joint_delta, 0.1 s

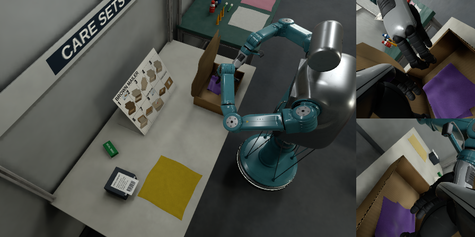R joints 76 49 -70 120 72 -58 -10, 474 -103 128, 23 -1 -97, 26 97 5, 38, tips 16 20 124, 21 73 126, 4 73 125. L joints 71 18 -59 96 59 -72 -14, 538 -13 128, 22 5 -97, -26 97 -1, 38, tips 15 -20 124, 21 -73 125, 4 -73 125. Torso joints 257. Base. Camera 341 962 1228, 22 -47 -85, -90 -43 0

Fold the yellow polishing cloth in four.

R490498514552382445740499t500499500i500500499m500500500 L468546519614407444713501t500500500i500499500m500499500 B500500500
